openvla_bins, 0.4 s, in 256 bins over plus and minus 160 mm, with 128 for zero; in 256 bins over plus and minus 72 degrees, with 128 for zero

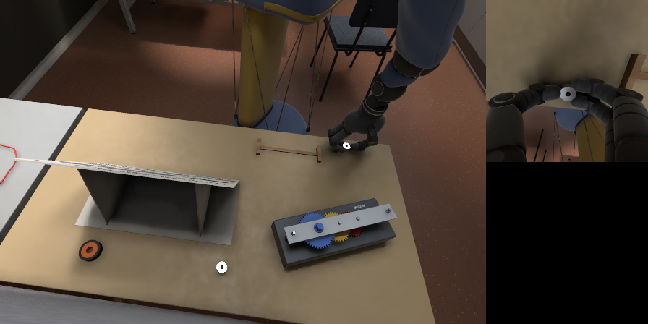R 349 -47 815, -5 54 84, -100 -7 -1, 14, tips 0 -21 159, 15 16 160, -15 16 161. Base. Camera 1472, 4 -53 -85

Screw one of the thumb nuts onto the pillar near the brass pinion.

128 128 128 128 128 128 1 128 132 126 128 126 128 128 126 127 128 128 128
